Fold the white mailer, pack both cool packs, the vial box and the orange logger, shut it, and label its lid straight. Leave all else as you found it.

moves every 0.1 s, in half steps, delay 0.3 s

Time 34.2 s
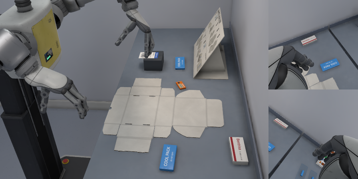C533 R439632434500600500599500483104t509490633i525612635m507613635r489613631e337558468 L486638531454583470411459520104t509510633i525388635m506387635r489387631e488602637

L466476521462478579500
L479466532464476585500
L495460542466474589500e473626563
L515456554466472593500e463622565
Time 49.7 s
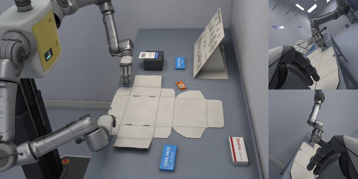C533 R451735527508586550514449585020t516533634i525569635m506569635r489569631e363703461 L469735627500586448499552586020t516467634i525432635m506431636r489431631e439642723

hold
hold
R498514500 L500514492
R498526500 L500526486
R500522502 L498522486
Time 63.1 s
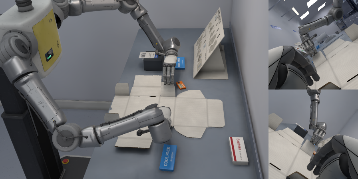C533 R513727528508586550514449585021t515532634i525569635m506569635r489569631e422695475 L526727605492586449514552585021t515469635i525432635m506431636r489431631e478641682

R509532566 L485532434
R505538550 L489538450
R503538536 L491536464t500499500
R500532522 L494530478
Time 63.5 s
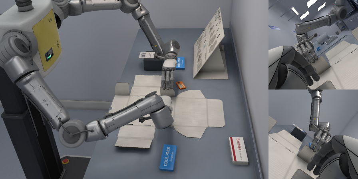C533 R516726544507586550514449585020t516533634i525569635m506569635r489569631e426696481 L523725589492586449514552584021t515468634i525432635m506431636r489431631e481640676

R498524512 L494526488
R498514504 L496512494
R498504502
Lt500501501
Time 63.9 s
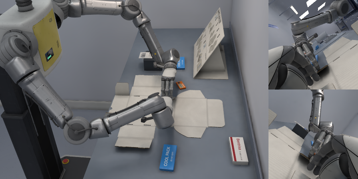C533 R517734552507586551514449585020t516533634i525569635m506569635r489569631e428699488 L522733580492586449514552584019t516467634i525432635m506431636r489431631e482648670

Rt500499500
L498500500
Lt500502500
hold
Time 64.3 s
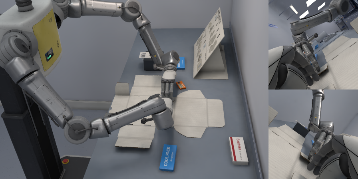C533 R517736553508586551514449585019t516533634i525569635m506569635r489569631e428699489 L521735580492586449514552584019t516466634i525432635m506431636r489431631e482649669

R496496500
hold
Rt500499500
hold
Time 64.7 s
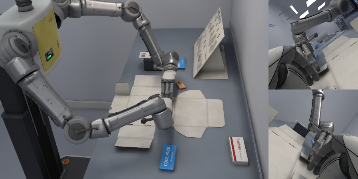C533 R517736553508586551514449585020t516533634i525569635m506569635r489569631e428699489 L522735580492586449514552584019t516467634i525432635m506431636r489431631e482649669

Lt500502500
R496482500496502492500t499495500i500504500m500504500r500504500 L498490500504502502500t499506500i500496500m500497500r500497500
R494450500488504480500t498490500i500507500m500508500r500507500 L498476500510502506500t498510500i500493500m500493500r500493500
R492426500483504472500t498486500i500510500m500510500r500510500 L498464500514504508500t498514500i500490501m500490500r500490500
R490418502481504468500t498488499i500508500m500508500r500508500 L498460500514504508500t498513499i500492500m500491499r500491500
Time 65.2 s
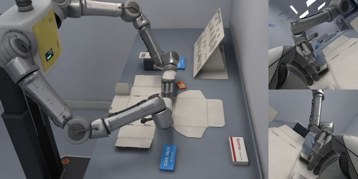C533 R517735553508586550514449585020t516532634i525569635m506569635r489569631e427700488 L522735580492586449514552584021t516468634i525431635m506431636r489431631e482649669

R486426502483506468500t499496500 L500462500514504508500t498510499i500495500m500495500r500495500
R476438501483506468500t500502500 L500464500514504508500
R462454499483506468500 L500464500514504508500t500499500
R446470497481504468500 L500462500516506508500t501494501
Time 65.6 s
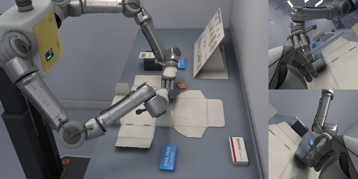C533 R517723552525588540508457590044t513519634i525579635m506579635r489579631e423700483 L521729580487589456514545588044t513481634i525422636m506421635r489421631e484641667

R430486496481504470500 L500464500516506508500
R420496496481506470500 L500468502514504508500t501495501e511476472
R416502496483506468500 L502472504514504508500e507484476
R416502498483504468500 L504476508514504508500t500499500e509488474
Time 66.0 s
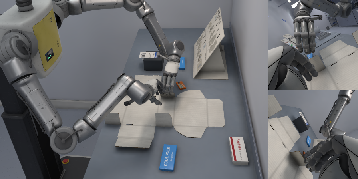C533 R509712552550583525502470595044t514521634i525581635m506581635r489581631e410704477 L522721581479592468514536592047t513482634i525420635m506419636r489419631e487629662

R416504496481504470500 L506480510516504508500e507492474
R418506496481506470500 L508484512516504508500e507498474
R418506496481506468500 L510490514514506508500e507508470
R416506496481506468500 L510498518514506508500
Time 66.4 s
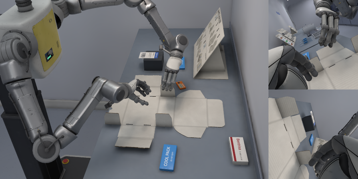C533 R492712550568572512501483599044t514521634i525581635m506581635r489581631e390712477 L522716582472594478515527595044t514479634i525420635m506419636r489419631e488625658

R416506496481506468500e375516537 L512504520516504508500e505522470
R418506496481506470500e369508541 L514504520516504508500e505526472
R420508496481506470500e365496541 L514506522514504508500e503534472
R420508494481506468500e361484541 L515508524514504508500e501542472
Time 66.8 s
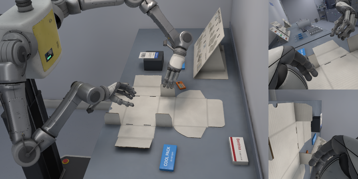C533 R477712548582558501503495600044t514521634i525581635m506581635r489581631e371716481 L524715586467594488517519597044t514479634i525420635m506419636r489419631e489625655

R428514494481506468500e367476543 L515510524516504508500e501550472
R440528497479506468500e379470549 L515512524516504508500e497558468
R460530499483504474500 L512508518512504506500e495550470
R480518502 L504504510
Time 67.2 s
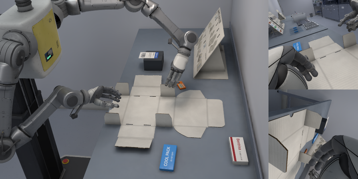C533 R461713547592537490507508599044t514521634i525581635m506581635r489581631e342716489 L528716591461592498519510598044t514479634i525420635m506419636r489419631e489631650

hold
hold
hold
R498498500
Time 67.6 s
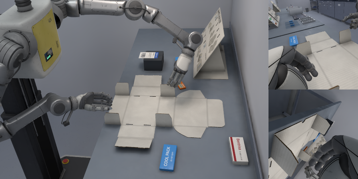C533 R452716546597519485512517598044t514521634i525581635m506581635r489581631e323710497 L530718595457590507521503598044t514479634i525420635m506419636r489419631e489639645

hold
L494496502
hold
hold
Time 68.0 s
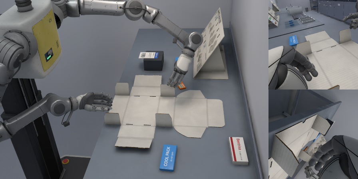C533 R452716546597519485512517598044t514521634i525581635m506581635r489581631e323710497 L530718595457590507521503598044t514479634i525420635m506419636r489419631e489639645

hold
R498536498t501503500i500497500m500497500r500496500 L498530504t501496500i500503500m500504500r500504500
R498572496t501505500i500495500m500495500r500495500 L498560506t501494500i500505500m500505500r500505500
R498576496m500495500r500495500 L496568504i500505500m500505500r500505500
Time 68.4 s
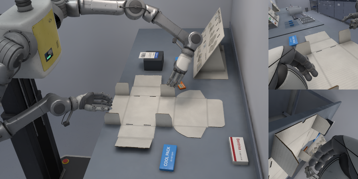C533 R452716546597519485512517598044t514521634i525581635m506581635r489581631e323710497 L530718595457590507521503598044t514479634i525420635m506419636r489419631e489639646

R498558498t501504500i500496500m500495500r500495500 L498554502t501495500i500505500m500505500r500505500
R496534500t500503500i500496500m500495500r500495500 L496532500t501496500i500505500m500505500r500505500
R496514500t500503500i500496500m500495500r500495500 L494514500t501496500i500505500m500506500r500505500
Rt500503500i500496500m500495500r500495500 Lt501495500i500505500m500506500r500505500
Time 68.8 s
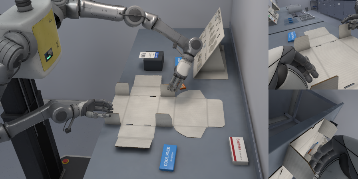C533 R453728546597519485512517598035t514525634i525576635m506576635r489576631e321710498 L530728596456590507521503598034t514474634i525424635m506424636r489424631e487650642

R498500500t501504500i500496500m500495500r500495500 Li500505500m500506500r500505500
Ri500496500m500495500r500495500 Lt501496500i500505500m500506500r500505500
Rt501504500i500495500m500495500r500495500 Lt501496500i500505500m500506500r500505500
R498500502t501504500i500495500m500495500r500495500 Lt501495500i500505500m500506500r500505500
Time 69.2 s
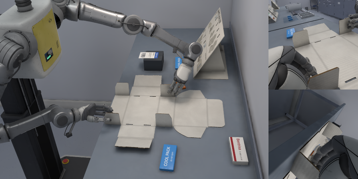C533 R452732546597519485512517598025t515529634i525571635m506569635r489569631e321710498 L530733596457590507521503598021t515468634i525431635m506432636r489431631e485658639

R498498504i500495500m500495500r500495500 Lt501495500i500506500m500506500r500505500
R498498504t501504500i500495500m500495500r500495500 Lt501495500i500506500m500506500r500505500
R500498504i500495500m500495500r500495500 Lt501495500i500506500r500505500
R500500504t501504500i500495500m500495500r500495500 Lt501495500i500505499m500503499r500505500
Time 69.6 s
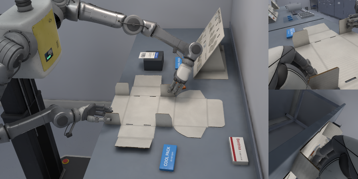C533 R452733546597519485512517598014t516534634i525565635m506563635r489563632e321710499 L530733596457590507521503598008t516463634i525438636m506440636r489437632e485658639

R500498504500500502500t501504501i500495500m500496500 L496498502500500498500t501494498i499504498m500503498r500506500
R502494502502500512500i500495500 L492496504500500490500t502482492i498509495m500506496r500506500
R504490500504500522500t500505498i499496498m500499499r500497500 L488490502496500480500t503471486i497515493m499509495e518416570
R506488500503500526500t502517493i498490495m500496497r500496500 L486486500495500476500t503469485i497516493m499510495r500506497e512422572
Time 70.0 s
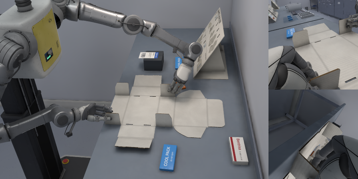C533 R453733547597520485512517598004t516538634i525559636m506556636r489556632e321710499 L530733596457590507521503598000t517460635i525443636m506444636r489444632e485657639

R504488500503500524500t503528487i497485492m500493496 L488486500494500478500t503471486r500506497e503446558
R504490498504500522500t503528487i497484492m499492496e538512485 L488488502496500480500t503470486r500503498e499460548
R506490498504500520500t503528487i496483492m499491496r500494497e540512487 L488488502496500482500t503470485r500503499
R506490498504500520500t503528487 L488488502496500482500t504469485
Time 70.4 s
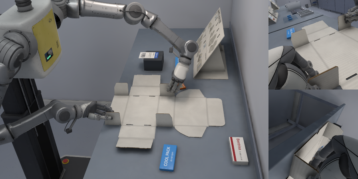C533 R453732547594532485510517598000t517541634i525557635m506555635r489553632e326712495 L529732596467594506521502598000t517458634i528444635m506444635r489449631e488644650

R506492498504500522500t503528487 L490490502496502482500t504469485i492514493
R506492498504500522500t503529486 L490492502496502482500t504469485
R506492498504500522500t503529486 L488492502496502482500t504468485
R506492494503502524500t503530486r500495498 L488490498496502480500t504469485
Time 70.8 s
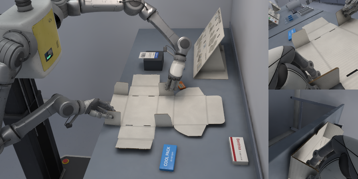C533 R455730546588546486507516598000t517541634i530554634m506554634r489552632e334714492 L528730596480598503521501598000t517459634i529446634m506445635r489453630e487636660

R506492490503502524500t504530486r500496498 L488490490496502478500t504469485
R506492488503502524500t504530486i491484492 L490492484494502480500t504469485
R506492484503502526500t504530486 L488492484496502480500t504469485
R510490478505504530500t504530486m499493497e569500473 L485492476497504474500t504469485
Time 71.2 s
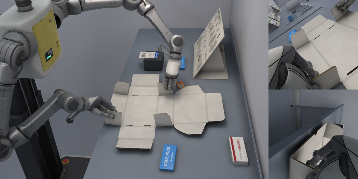C533 R456730546579559487506514599000t517540634i530554634m506553634r489551631e344716488 L526729596493600501521500598000t517459634i526445635m506445635r489453630e486631667

R515490468507506534500t504530486i491484492e579496466 L481488466493506468500t504469485i495516492m500508496
R519490460507506538500t504530486e585488458 L475488457493508464500t504469485
R521488456507506540500t504530486i491483492 L473490455493506462500t504469485
R523490456509506540500t504531486i492483491 L473492453491506462500t504470486m499508495
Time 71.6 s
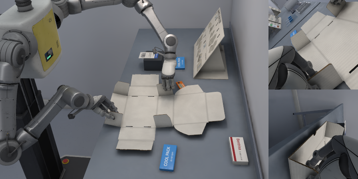C533 R457728543567573488505512599000t517540634i530554634m506553634r488551631e355716483 L525728592509600499523499597000t517459634i526445635m506446635r489453630e485628671

R523494454509506538500t504531485 L469496455491508462500t504470486
R523498454509506538500t504531486i495484492 L467496455489508462500t504470486
R523502454509508538500t504531485i498486493e561474471 L467498453489508464500t504470486
R523504452509508536500t504531485e555478477 L469502453491508466500t504470486
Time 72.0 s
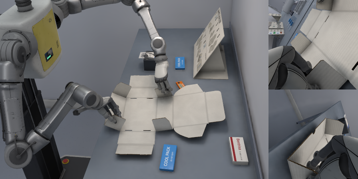C533 R460727534545589490506508599000t517540634i526554635m505553634r488551631e371712474 L522726583535593493526498597000t517458634i525444635m507445636r489453630e484627673

R523508452509508534500t504531486m501494497e544478479 L469506455491508466500t504470486m499509494
R523512452507506530500t504532485i492486492e538480481 L469506457491508466500t504470486
R521512454507506526500t504532486 L469506459489508468500t504471486
R521514464507504524500t504532486i493487493m499494497r501493497 L467510475489506470500t504471486
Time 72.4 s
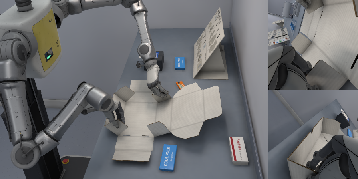C533 R464727524517598495509503600000t517539634i529552634m505552634r488552631e384705465 L517725572560578484530496595000t517457634i525444635m507445636r489453630e484633671

R524516479508504522500t504532486 L464512493491504470500t504471486m499510494
R524518491508502520500t504531485 L466514503491504470500t504471486
R522518494508500520500t504531486 L470516505491502470500t504471486
R520518494506500518500t504531486m500493496 L470518505493502474500t504471486
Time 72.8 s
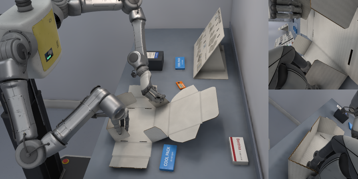C533 R467728516500600500512500599000t517539634i527552633m507553635r488553632e390702463 L513726566574564478532496595000t517458634i525444635m507444636r489453630e484639670

R518518494504502514500t504531486r500492496 L472522505494502478500t504471486
R512516496504502508500t504531486 L478524504496502486500t503470486m498510495
R506510498502500502500t504531486 L486522504t503470486
R502508498t504531486 Lt503470486
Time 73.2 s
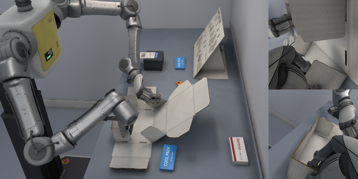C533 R471731515484599504513498599000t517540634i527553634m506553635r489553632e398700464 L509726567586544474531496595000t517458634i525444635m508444636r489453630e481649672

Rt504531486 Lt503470486
Rt504531486 Lt503470486
Rt504531486 Lt503470486
R500506500500498498500t504531486 L494514502t503470486
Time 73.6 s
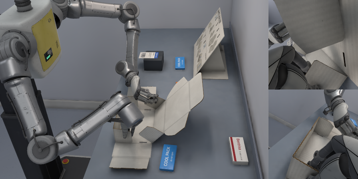C533 R472732515479598506513497599000t517540634i527553634m507553635r489553632e401700464 L507726567589537473531496595000t517458634i524444635m507444636r489453629e480653673

R500506500500494498500t504531486 L494506502t503470486e502496498
R500506500500492498500t504531485 L488502502502500504500t503470486m499510494e502496496
R500506498500492496500t504531486r500492496 L476502499500496504500t503470486e502502492
R498506500500492496500t505531486 L468504499500492502500t503470486e500512492
R498504500500492498500t505531486i495487494r501491495 L466506499502492502500t503470486
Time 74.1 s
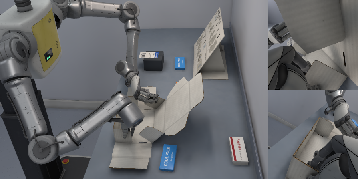C533 R472732515479598506511497599000t517540634i527553634m507553635r489552632e402700464 L507726567589538473531495595000t517458634i525444635m507444636r489453629e480653673

R500504502500492498500t505531486 L466508499502492504500t503470486
R500504502502492498500t505532485 L468512499500492504500t503470486
R500504504502494498500t505532485i493487493 L468516499500492504500t503470486
R502504502500494498500t505532485 L466522499502492504500t503470486
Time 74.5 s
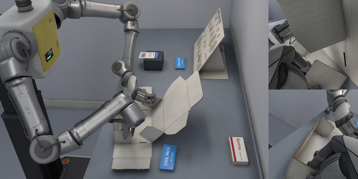C533 R472732514479598504504497600000t517539634i528551633m507553635r489554633e404699464 L503726568590539479525495597000t517458634i525444635m507444636r489453629e480654671

R502504504500492498500t505532485i495489494 L466526501502492506500t503470486
R502504504500492498500t505532485i501493497m498492495e512490496 L468532503502492506500t503470486
Rt505531485i503495498e508490494 L476534505502494506500t503470486
Rt505531486i502494498 L486530506t503470486
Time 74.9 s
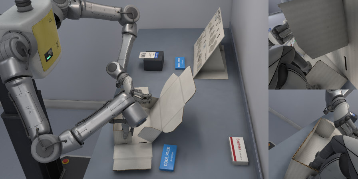C533 R472732514479598503498497600000t517539634i522552634m507554635r490554633e405698464 L499726568591539485519496598000t517458634i525444635m506445635r489455628e479658670

Rt504531486i499490496m500491495 Lt503471486
Rt504531486i498489495 Lt503471486
Rt504530486i498490495 Lt503471486i497517492
R500504502t504528488i498491496m499492496 L494520504502498508500t503474488i497515493m499508496
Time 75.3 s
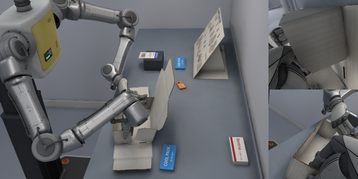C533 R472732514479598502494497600000t517540633i524554634m505554635r490554632e406696463 L494728568591539489514495599000t517457634i525443635m506445635r489458626e478662668

R498506498t504527489i498493497 L488518504502496508500t503475489i495514494r500494503
R498508496t503526489 L484516506502494506500t503475489i494513494
R500508498t503525490r499491495 L482518508500494504500t502477490e496514492
R500508500t503524490i499493497 L484518508500494504500t502477490m500508496e496514492
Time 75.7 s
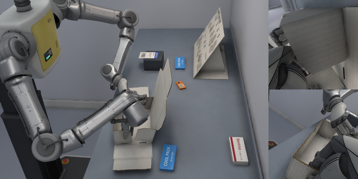C533 R472732514479598502494497600000t517540633i524553634m506554635r490554632e406696463 L493728568591540490513496599000t517458633i528444635m506445635r489458627e478662668

R500508500t503524490 L484516508500494504500t502478491r500494504
Rt503523490i499494497m501493496 L484516508502492506500t502478490
R502508500t502523491i499493497r501492495 L484516508502492504500t502478490i497513494m500507496
Rt502523491 L488516506500494496500t502477491m500507497
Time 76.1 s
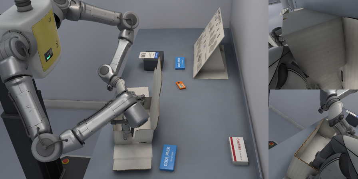C533 R472732513479598502494497600000t517540633i524554634m505554635r488553631e406696463 L491729569591540494508496600000t517457633i526443635m506445635r489457626e477666667

Rt502523491m499494496 L490518502498498488500t502477491
R500508502t502523491r501493496 L494518502500500488500t502478491i496512495
Rt502522491 Lt502478490
Rt502522491 Lt502479491m500508496r500495503
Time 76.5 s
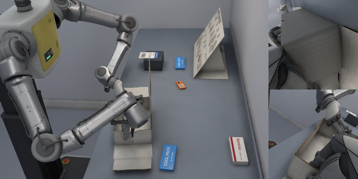C533 R472733512479598502494497600000t517541633i524555634m507554635r488552631e406696463 L489730570592538498504496600000t517458634i526443635m506444635r489457626e476669666

Rt502522491r500494496 Lt502479491i498514494
Rt501520492i499493497m499494497r500494497 Lt502479491
Rt500509497i499497499m500497499r500497499 Lt502479491
R500504502t500499500i499500500m501500500r501500500 Lt502479491
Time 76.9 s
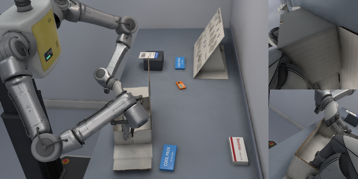C533 R472733512479598502494497600000t517541633i524555635m507554634r489553631e406696463 L488730570593536498503496600000t517457634i525443635m506444636r489456627e475670666

Ri500501500m500501500 Lt502479491i496513494
R498504500r500501500 Lt502479491
R498492500t500500499i500501500m500501500 Lt502479491
R498476500t500499500i500502500m500502500r500503500 Lt502479491
R498444500t499495500i500507500m500507500r500507500e513466472 Lt502479491
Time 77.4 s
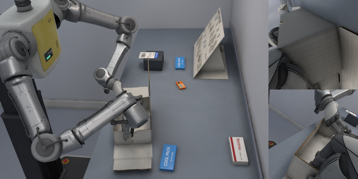C533 R472733512479598502495497600001t517538634i524556635m507555635r489553631e406696463 L488730570593536498503496600000t517457634i525443635m507444636r489457627e475670666

R498410498t498491500i500512500m500512500r500514501e521446456 Lt502479491
R499406472508502498500t498489500i500514500m500513500r500516500 Lt502479491
R497428436518504494500t498488501i501513501m500514501r500510500 Lt502479491
R500462404528506491500t498491501i501510501m500511501r500510500 Lt502479491
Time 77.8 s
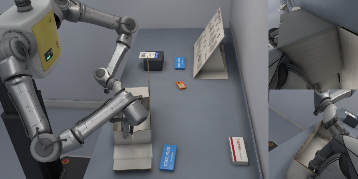C533 R472727512480598502495497600006t516537633i524559635m507558635r489557631e406693460 L488730570593536498503496600000t517457634i524443635m507444636r489457627e475670666

R508492386532508489500t499495500m500507500r500508500 Lt502479491
R515510380534508489500t500499500i500503500 Lt502479491
R517518382532508489500t500501500 Lt502479491
R514538392530508489500e500482488 Lt502479491
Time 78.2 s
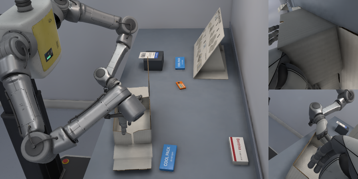C533 R472712501484598513497486599037t514523634i525576636m507575636r489573631e402685451 L488730570593536498503496600000t517457634i524443635m507444636r489457627e475670666

R512560406526506491500t500501500e514486496 Lt502479491
R508584428520506490500 Lt502479491
R503602454516506492500 Lt502479491
R498584500510504496500 Lt502479491
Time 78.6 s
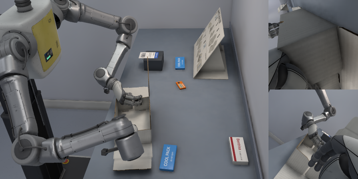C533 R476716477494592538500462593040t514522634i525579636m507578635r489579631e398683447 L488730570593536498503496600000t517457634i524443635m507444636r489457627e475670666

R499550550 Lt502479491
R499520558 Lt502479491
Lt502479491
R498500508 Lt502479491
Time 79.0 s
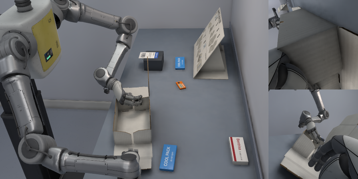C533 R477735469500586551501449586040t514522634i525579636m507578635r489579631e401688453 L488730570593536498504496600000t517457634i524443635m507444636r489457627e475670666

Lt502479491
Lt502479491
R500498502 Lt502479491
Rt500501500i500499500 Lt502479491
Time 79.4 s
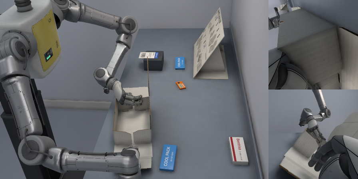C533 R477737475500587550501450587040t514522634i525579636m507578635r489579631e400690454 L488730570593536498503496600000t517457634i524443635m507444636r489457627e475670666

R500494510t501504500i500495500m500496500r500496500 Lt502479491
R499488524t501505500i500495500r500495500 Lt502479491
R499486532t501505500i500494500m500496500r500495500 Lt502479491
R499486534t500499500i500494500m500496500r500495500 Lt502479491
R499490524i500494500m500496500r500495500 Lt502479491
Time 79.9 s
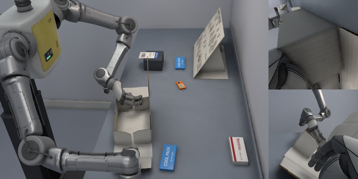C533 R477736476500587550501450587035t514524634i525576636m507576635r489577631e399690454 L488730570593536498503496600000t517457634i524443635m507444636r489457627e475670666

R500494512i500494500m500496500r500495500 Lt502479491
Ri500494500m500496500r500495500 Lt502479491
Ri500494500m500496500r500495500 Lt502479491
Ri500494500m500496500r500495500 Lt502479491
